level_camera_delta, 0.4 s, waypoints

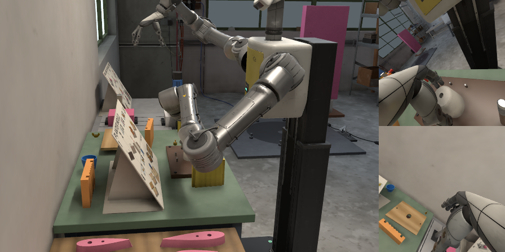R -182 203 1816, 0 100 0, -99 0 -13, 104, tips 9 -10 133, 25 112 135, 7 113 135, -11 113 131. L 14 563 1494, 1 100 0, -61 1 -79, 76, tips 11 -5 134, 26 -97 135, 7 -96 135, -11 -43 71. Base. Camera 1448, 0 31 95, 100 -1 0

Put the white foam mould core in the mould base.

R500500500 L501499500500500500498t499506501i496492501m498524489r500500499 B500500500
